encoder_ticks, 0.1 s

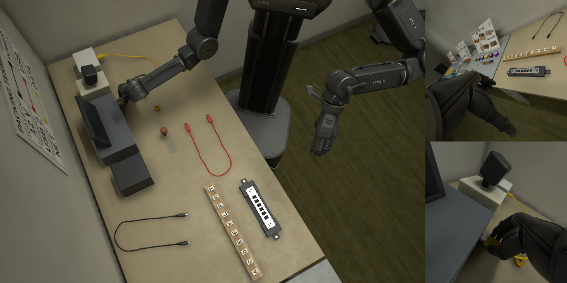R joints 15 4 46 68 -47 -75 108, 337 -553 45, 16 -18 -97, -76 -65 0, 12, tips 12 27 104, 19 51 105, 5 51 105, -9 36 47, -18 35 43. L joints 32 55 -55 129 24 -78 64, 444 190 253, 0 0 -100, -100 0 0, 81, tips 13 10 103, 18 -89 104, 3 -89 105, -11 -90 102, -24 -88 86. Torso joints 865. Base. Camera 959 -38 1198, -41 -9 -91, -23 97 1
2219,2097,2568,2817,1509,1189,3281,12,12,27,104,19,51,105,5,51,105,-9,36,47,-18,35,43,2410,2673,1425,3513,2319,1157,2774,81,13,10,103,18,-89,104,3,-89,105,-11,-90,102,-24,-88,86,865,0,0,2048

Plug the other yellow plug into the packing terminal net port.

2227,2107,2568,2800,1509,1193,3284,0,15,44,98,19,43,103,5,43,101,-9,36,47,-18,35,43,2411,2671,1424,3511,2320,1156,2773,81,13,10,103,18,-89,104,3,-89,105,-11,-90,102,-24,-88,86,865,0,0,2048
